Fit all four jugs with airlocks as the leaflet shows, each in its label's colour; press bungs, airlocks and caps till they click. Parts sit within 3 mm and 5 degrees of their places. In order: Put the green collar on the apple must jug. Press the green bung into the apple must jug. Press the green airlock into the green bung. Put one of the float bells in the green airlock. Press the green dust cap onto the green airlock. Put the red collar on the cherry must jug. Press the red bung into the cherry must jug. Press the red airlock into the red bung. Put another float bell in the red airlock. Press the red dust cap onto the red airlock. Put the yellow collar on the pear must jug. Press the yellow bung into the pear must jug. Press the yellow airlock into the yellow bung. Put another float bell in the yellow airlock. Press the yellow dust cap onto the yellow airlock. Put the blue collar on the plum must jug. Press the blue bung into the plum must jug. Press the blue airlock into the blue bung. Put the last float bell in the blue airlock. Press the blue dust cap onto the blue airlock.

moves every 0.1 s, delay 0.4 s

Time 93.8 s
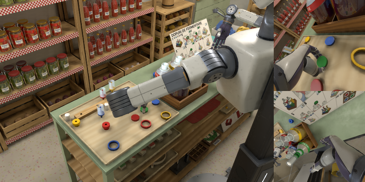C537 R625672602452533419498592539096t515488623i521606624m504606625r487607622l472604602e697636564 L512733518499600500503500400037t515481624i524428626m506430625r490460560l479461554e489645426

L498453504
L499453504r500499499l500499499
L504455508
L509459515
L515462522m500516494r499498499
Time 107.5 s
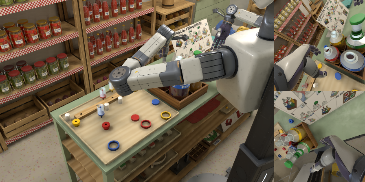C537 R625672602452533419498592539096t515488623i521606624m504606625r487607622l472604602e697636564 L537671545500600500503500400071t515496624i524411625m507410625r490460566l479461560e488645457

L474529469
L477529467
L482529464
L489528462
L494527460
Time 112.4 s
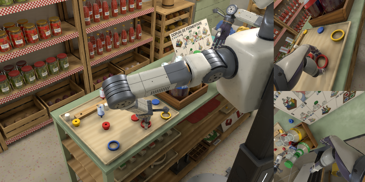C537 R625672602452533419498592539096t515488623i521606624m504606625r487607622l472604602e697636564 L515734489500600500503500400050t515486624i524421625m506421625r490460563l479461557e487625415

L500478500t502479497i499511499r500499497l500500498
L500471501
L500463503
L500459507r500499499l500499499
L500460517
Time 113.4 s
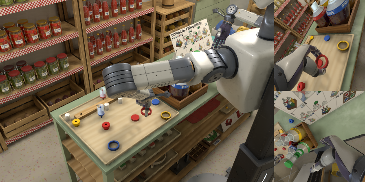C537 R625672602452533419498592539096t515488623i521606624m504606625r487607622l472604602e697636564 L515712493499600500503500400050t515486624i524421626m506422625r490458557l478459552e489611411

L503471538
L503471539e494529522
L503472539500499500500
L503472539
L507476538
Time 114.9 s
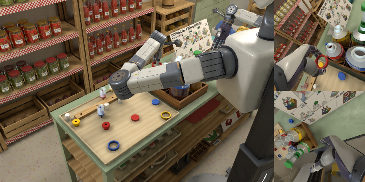C537 R625672602452534419499592539096t515488623i521606624m504606625r487607622l472604602e697636564 L532677551500600500504500400049t515486624i524421626m506423625r490457556l478458551e488647456

L511519513
L505520505
L502517502
L501509501
L500504500
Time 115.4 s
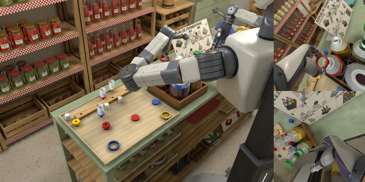C537 R625672602452533419498592539096t515488623i521606624m504606625r487607622l472604602e697636564 L544679567500600500504500400049t515486624i524421626m506423625r490457556l478458551e497652477

L500500500
Le498496500
hold
hold
hold
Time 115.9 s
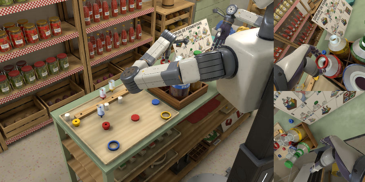C537 R625672602452533419498592539096t515488623i521606624m504606625r487607622l472604602e697636564 L544685568500600500504500400049t515486624i524421626m506423625r490457556l478458551e499656477

Lt501479497i498512498m501509498
L500502499
L500503498
L500504498
L499505499
L499506500
L499506500
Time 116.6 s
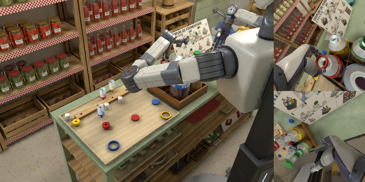C537 R625672602452533419498592539096t515488623i521606624m504606625r487607622l472604602e697636564 L545685568500600501504501400049t514486624i524422625m506423625r490457556l478458551e499655477

L500506499
L500506499
L500506499
L500506500
L500506500
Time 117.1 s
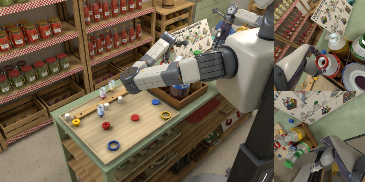C537 R625672602452533419498592539096t515488623i521606624m504606625r487607622l472604602e697636564 L544687568500600501504501400049t514487624i524422625m506423625r490457556l478458551e499656476

L500507500
L500506500
L501505500
L500504500
L500504500
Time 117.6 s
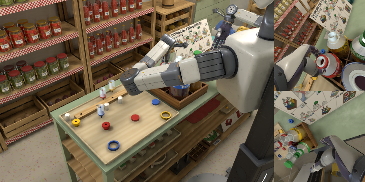C537 R625672602452533419498592539096t515488623i521606624m504606625r487607622l472604602e697636564 L544690568500600501504501400049t514486624i524422625m506423625r490457556l478458551e499657475

hold
L500502500
L500503500
hold
L500500500
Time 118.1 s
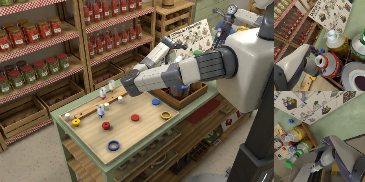C537 R625672602452533419498592539096t515488623i521606624m504606625r487607622l472604602e697636564 L544693568500600501504501400049t514486624i524422625m506423625r490457556l478458551e499658474

hold
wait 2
Lt503479496
hold
Lt502486498i499508499m500506499
Lt500497500i500502500m500501500
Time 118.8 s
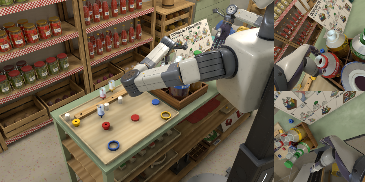C537 R625672602452533419498592539096t515488623i521606624m504606625r487607622l472604602e697636564 L544693568500600500504500400049t514486624i524422625m506423625r490457556l478458551e499658474

Lt499501500i500498500m500498500
Lt499503500i500496500m500496500
Lt500506500i500493500m500493500r500500501l500500501
Lt501507500i500493500m500492500r500500503l500502504
Lt501504500i500496500m500495500r500501504l500501503
Lt501501500r500502507l501502505
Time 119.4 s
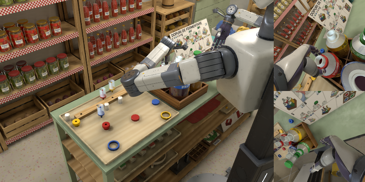C537 R625672602452533419498592539096t515488623i521606624m504606625r487607622l472604602e697636564 L544693568500600501504501400053t514488624i524420625m506421625r490457556l478458551e499658474

Lt500499500r500500504l500500503
Lr500499504l500500503
Lt500499500r500500502l500500502
Lr500501503l501501503
hold
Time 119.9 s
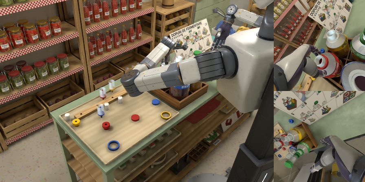C537 R625672602452533419498592539096t515488623i521606624m504606625r487607622l472604602e697636564 L544693568500600501504501400065t515494624i524413625m506414625r490459562l478460555e499658474

hold
L500496500
L500489499
L500480499
L499472499
L497468497
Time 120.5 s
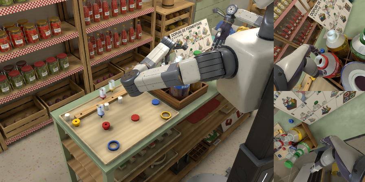C537 R625672602452533419498592539096t515488623i521606624m504606625r487607622l472604602e697636564 L544693568500600501504501400065t515493624i524413625m506414625r490459566l479461559e499658474

L493468493499498500500
L485476486499496500500
L476489478500495500500
L469500471500494500500
L466505467500493500500
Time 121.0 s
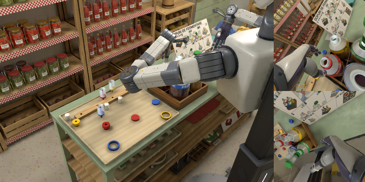C537 R625672602452533419498592539096t515488623i521606624m504606625r487607622l472604602e697636564 L544681567500600501504501400065t515493624i524413625m506414625r490459566l479461559e498654476

L466506466500492500500
L466507465499492500500e486484453
L467507466499493500500
L466508466499492500500
L466509466500491500500
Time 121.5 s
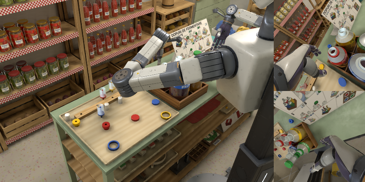C537 R625672602452533419498592539096t515488623i521606624m504606625r487607622l472604602e697636564 L530678554500600501515501401065t515493624i524413625m506414625r490459566l479461559e491650463

L466510465500490500500
L467512465500489500500
L467512466500487500500
L468513466500486500500
L469514466500486500500
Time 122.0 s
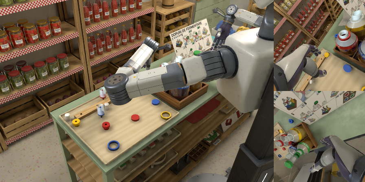C537 R625672602452533419498592539096t515488623i521606624m504606625r487607622l472604602e697636564 L512682537500600500529500404065t515493624i524413625m506414625r490459566l479461559e486641440

L469515464499486500500
L470514464499486500500
L470514465500486500500
L470515464500486500500
L470514465500486500500
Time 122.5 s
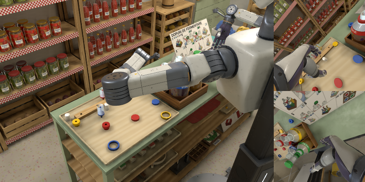C537 R625672602452533419498592539096t515488623i521606624m504606625r487607622l472604602e697636564 L496688520500600500550500413065t515493624i524413625m506414625r490459566l479461559e486626421

L470514464500486500500
L471514465500486500500
L471515465500486500500
L472518468500488500500
L472522470499491501500
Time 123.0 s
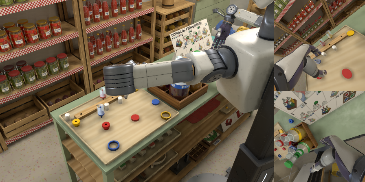C537 R625672602452533419498592539096t515488623i521606624m504606625r487607622l472604602e697636564 L480695502500600500569500428065t515493624i524413625m506414625r490459566l479461559e489610411

L476530475499494501500
L482535482
L490537489
L495534495500500500500
L498528499
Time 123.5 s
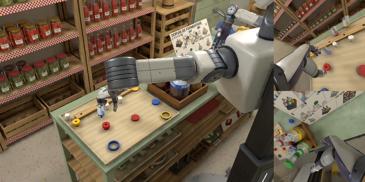C537 R625672602452533419498592539096t515488623i521606624m504606625r487607622l472604602e697636564 L466705486500600500582500443065t515493624i524413625m506414625r490459566l479461559e491603408

L499520501
L500512500
L501506500
L500501500
hold
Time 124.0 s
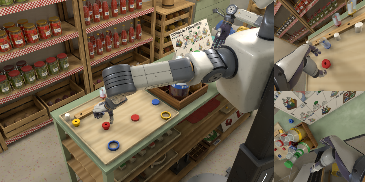C537 R625672602452534419499592539096t515488623i521606624m504606625r487607622l472604602e697636564 L461721482500600500583500444065t515493624i524413625m506414625r490459566l479461559e489612411

hold
L500502500
L500506500
L501510500
L501511500
L500511500
L499510499
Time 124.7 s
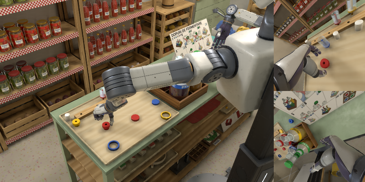C537 R625672602452533419498592539096t515488623i521606624m504606625r487607622l472604602e697636564 L462724482500600500583500444065t515493624i524413625m506414625r490459566l479461559e488615412

L500508500
L501505500
L500503500
hold
hold
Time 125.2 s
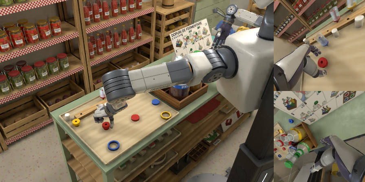C537 R625672602452533419498592539096t515488623i521606624m504606625r487607622l472604602e697636564 L462729482500600500583500444065t515493624i524413625m506414625r490459566l479461559e487619414

hold
Lt500495500i500505500m500505500
hold
Lt500495500i500505500m500505500
Lt500496500i500505500m500505500
Lt500496500i500505500m500505500
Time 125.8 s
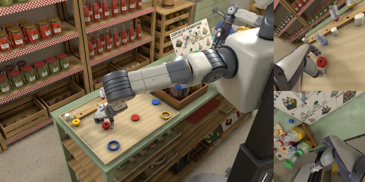C537 R625672602452533419498592539096t515488623i521606624m504606625r487607622l472604602e697636564 L462730482500600500583500444064t515493624i524414625m506414625r490459566l479461559e487620414

Lt500496500i500505500m500505500
Lt500496500i500505500m500505500
Lt500496500i500505500m500505500
Lt500496500i500506500m500505500
Lt500496500i500506500m500505500
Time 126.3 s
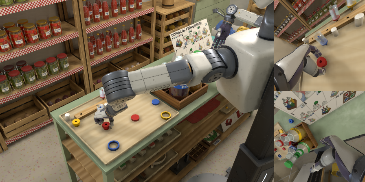C537 R625672602452533419498592539096t515488623i521606624m504606625r487607622l472604602e697636564 L462730482500600500583500444049t515486624i524422626m506422625r490459566l479461559e487620414

Lt500496500i500506500m500505500
Lt500501500i500503500m500505500
Lt500499500m500501500
Lt501483496i498508497m500507497r500500499l500500499
Lt503466490i498515495m499513494r500500497l500500497
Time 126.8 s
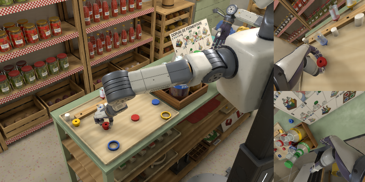C537 R625672602452533419498592539096t515488623i521606624m504606625r487607622l472604602e697636564 L462730482500600500583500444037t515481624i524429626m506429625r490459566l479461559e487620414

Lt505457483i497520493m499518492l501500497
Lt504459484r500500497
Lt504459484i497522493m500520492r500500497l501499498
Ll500500498
L500499500t504463487i497520494m500518493r500500497l500500498
L500493500t503471491i497515496m500514495r500500497l500500498
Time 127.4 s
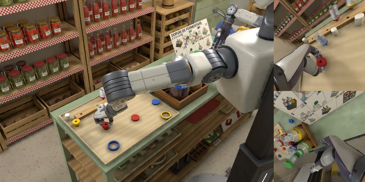C537 R625672602452533419498592539096t515488623i521606624m504606625r487607622l472604602e697636564 L462730482500600500583500444032t515479624i524432625m505432625r490459563l479461557e487620414

L500486499t504470491l500499498
L500477499r500499497l500499498
L501469499
L501460500
L501454500r499499499l500499499
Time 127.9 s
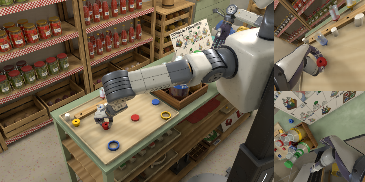C537 R625672602452533419498592539096t515488623i521606624m504606625r487607622l472604602e697636564 L462729482500600500583500444032t514479624i525432625m506432625r490459560l479461554e487619414

L504454502500501500500e511469487
L508458505500503500500t504468490i497517495m500515494r499499499
L515466516500506499500t503470490i497516495m500514494r500499499l500499499
L521475526500510499500
L527482533500512499500t503470491
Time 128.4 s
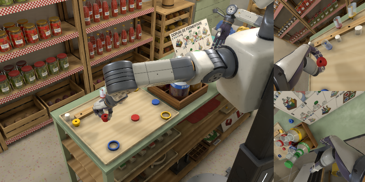C537 R625672602452533419498592539096t515488623i521606624m504606625r487607622l472604602e697636564 L462713482499600500583500445032t515479624i525432625m506431625r490458557l479459552e490606409

L529485535500513500500
L530486536500514500500
L530486536500514500500
L530485536500514500500
L531485538501514500500
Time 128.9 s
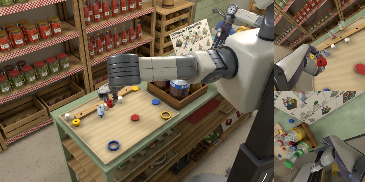C537 R625672602452533419498592539096t515488623i521606624m504606625r487607622l472604602e697636564 L470697491500600500576500435032t515479624i525432625m507431625r490457556l478458551e492600407

L531485538501514499500
L531486537500514499500
L532486536500514500500
L532487535500514500500
L532486536501514500500e496540533
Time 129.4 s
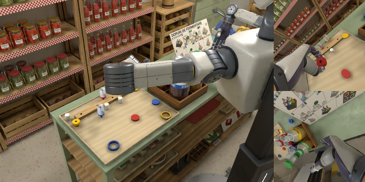C537 R625672602452534419498592539096t515488623i521606624m504606625r487607622l472604602e697636564 L486689509499600500558500418032t515479624i525432625m507432625r490457556l478458551e488610412

L532486537500513500500
L533487537500511500500
L535489537500510499500
L535490536500509500500
L535490535500509500500
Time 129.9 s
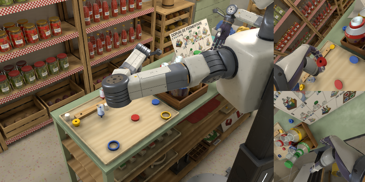C537 R625672602452534419499592539096t515488623i521606624m504606625r487607622l472604602e697636564 L503682527500600500536500407032t515479624i525432625m507432625r490457556l478458551e485631424

L535490535500509500500t504470491m499514495
L534490534500508500500
L534491534501508500500
L534493533501507499500e514505544
L533498532500506499500
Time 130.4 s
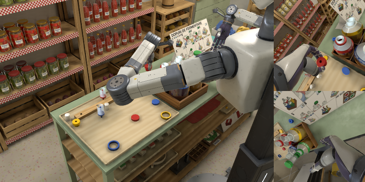C537 R625672602452534419499592539096t515488623i521606624m504606625r487607622l472604602e697636564 L520676545500600500519500402032t515479624i525432625m507432625r490457556l478458551e488648449

L530503529500504500500
L522512521500503500500
L513518512
L505520505t504468490i497517495m500514495
L502517502
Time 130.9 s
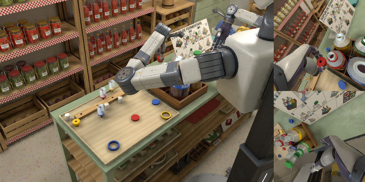C537 R625672602452534419498592539096t515488623i521606624m504606625r487607622l472604602e697636564 L538673561501600500506500400032t515479624i524432625m506432625r490457556l478458551e495652472

L500511501
Lt503468490
hold
hold
hold
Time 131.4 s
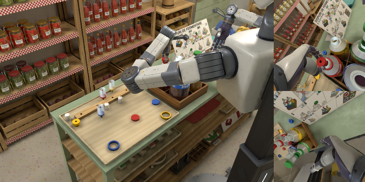C537 R625672602452534419498592539096t515488623i521606624m504606625r487607622l472604602e697636564 L544680568501600499503499400032t516479624i524432625m506432625r490457556l478458551e500657478

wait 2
L500500501
L501501501
L501501501t502468490
L500502501
hold
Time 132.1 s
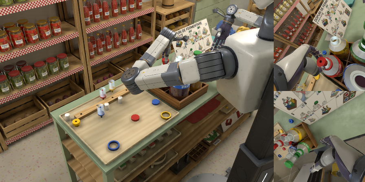C537 R625672602452533419498592539096t515488623i521606624m504606625r487607622l472604602e697636564 L544681568501600500503500400032t516479624i524432625m506432625r490457556l478458551e500657477

L500503500
L500503500
L500503500
L500502500
hold
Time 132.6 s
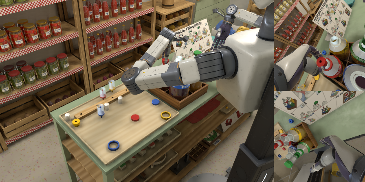C537 R625672602452533419498592539096t515488623i521606624m504606625r487607622l472604602e697636564 L544682568501600500503500400032t515478624i524432625m506432625r490457556l478458551e500657477

hold
hold
L500501500
L500502500
L500503500t502468490m500515494
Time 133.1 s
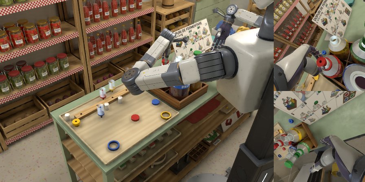C537 R625672602452533419498592539096t515488623i521606624m504606625r487607622l472604602e697636564 L545683568501600500503500400032t515478624i524432625m506432625r490457556l478458551e501658477

L500503500
L500504500t502465487i497519494m500517493
L499504500t503461485i497521493m500519492
L499505500t504459483i497522492
L499505500
L500506500
L500505500
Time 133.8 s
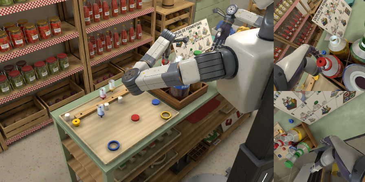C537 R625672602452533419498592539096t515488623i521606624m504606625r487607622l472604602e697636564 L545684568501600500503500400032t514478624i524432625m506432625r490457556l478458551e501658477

L500505500
hold
L500506500
L499506500
L499507500
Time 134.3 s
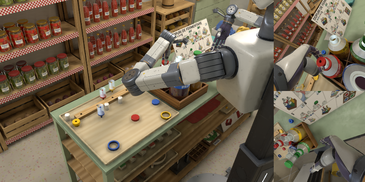C537 R625672602452534419498592539096t515488623i521606624m504606625r487607622l472604602e697636564 L545685568501600500503500400031t514478624i525432625m506431625r490457556l478458551e501659477

L499507500
L499508500
L499509500
L499510500
L499511500t506459484m499520492
L499511500
L500511500
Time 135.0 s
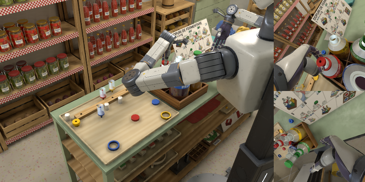C537 R625672602452534419498592539096t515488623i521606624m504606625r487607622l472604602e697636564 L544685568501600500503500400031t514478624i525433625m506432625r490457556l478458551e501659476

L500511500
L500510500
L499511500
hold
L499511500t507459484
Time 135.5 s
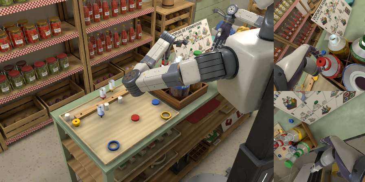C537 R625672602452534419498592539096t515488623i521606624m504606625r487607622l472604602e697636564 L545686568501600500503500400031t514478624i525433625m506432625r490457556l478458551e501659476

hold
Lt506459484i496520493
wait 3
L499509500
L499508500
L499506500
L499505500
L499504500
L499502500
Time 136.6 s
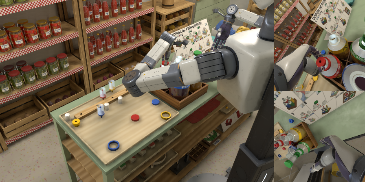C537 R625672602452534419498592539096t515488623i521606624m504606625r487607622l472604602e697636564 L545687568501600501503501400031t514478624i524433625m506432625r490457556l478458551e501660476

L499500500
hold
L499499500
hold
hold
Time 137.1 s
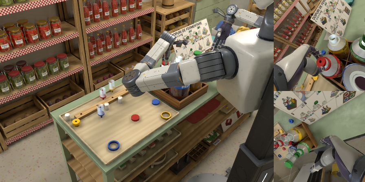C537 R625672602452533419498592539096t515488623i521606624m504606625r487607622l472604602e697636564 L545686568501600500503500400031t514478624i524433625m506432625r490457556l478458551e501659476

L500498500
hold
hold
hold
hold
hold
hold
hold
L500500500
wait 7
Lt503470491i498515496m500514495
Lt501491499i499504499m500504499
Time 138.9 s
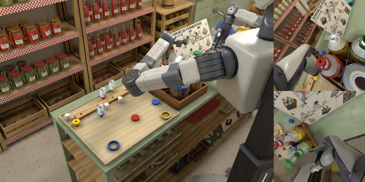C537 R625672602452533419498592539096t515488623i521606624m504606625r487607622l472604602e697636564 L545686568501600500503500400032t514479624i525432625m506431625r490457556l478458551e501659476

Lt500501500i500499500m500499500
Lt500503500i500496500m500497500
Lt500505500i500495500m500495500
Lt501515499i500482499m500482499r500503503l500501501
Li499484500r500502506l501502505
Lt501508500i499489500m500489500r500501505l500502504
Lr500500503l501502506
Lr500500502
Lt500499500r500500502l501501504
Lr500500502l500500502
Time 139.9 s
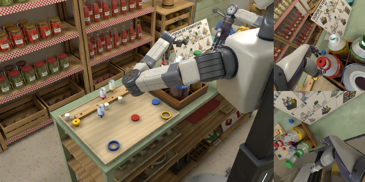C537 R625672602452533419498592539096t515488623i521606624m504606625r487607622l472604602e697636564 L545686568501600500503500400061t514492624i525417625m506416625r490460558l478459552e501659476

Lr500500502
Lr500500502l500500501
Lr500500502
hold
L500495500
L499488500
